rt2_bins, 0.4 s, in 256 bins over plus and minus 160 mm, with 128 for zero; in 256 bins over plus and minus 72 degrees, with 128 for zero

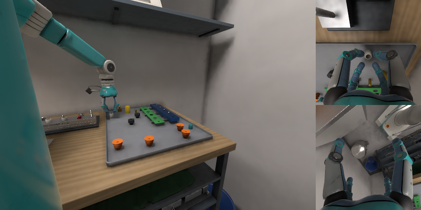R 448 -181 1045, 0 0 -100, 0 100 0, 126, tips 0 -73 123, 72 0 123, 0 72 123, -72 0 123. L 334 693 930, 1 1 -100, -47 88 0, 31, tips 0 22 123, 22 0 123, 0 -22 123, -22 0 123. Base. Head 50 15. Camera 137 72 1118, 62 74 -26, 77 -64 0

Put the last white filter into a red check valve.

0 128 128 128 128 128 128 0 128 128 128 128 128 128 128 128 128 128 128 128 128 127 114 128 128 128 204 128 126 127 124 128 127 128 131 127 131 128 127 128 128 128 128 128
